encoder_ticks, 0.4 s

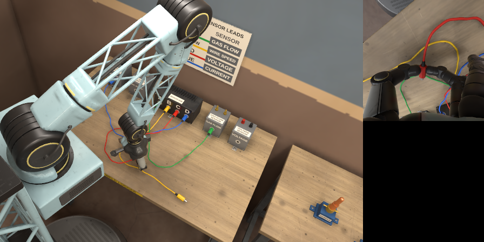R joints 11 57 7 144 5 -29 -83, 418 -6 34, 14 4 -99, 33 94 9, 9, tips 0 -18 157, 30 111 168, 0 14 159, -30 111 168. Torso joints 717. Base. Camera -102 -538 1227, 53 35 -77, 67 -73 13
2175,2697,2129,3685,2106,1723,1107,9,0,-18,157,30,111,168,0,14,159,-30,111,168,717,0,0,2048

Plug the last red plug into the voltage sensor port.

2306,2600,2166,3657,1975,1864,1084,0,0,-1,147,30,98,176,0,-14,140,-30,102,173,717,0,0,2048
